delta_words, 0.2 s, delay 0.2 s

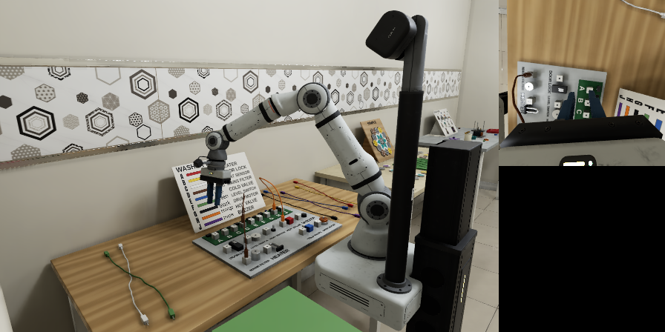R -146 412 1103, -11 98 -16, -81 0 58, 26. Base. Camera 1415, -1 25 97, 100 3 0

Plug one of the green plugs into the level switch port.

R left 26 down 31 near 74 tipnear 9 ccw 15 tipleft 5 B500500500
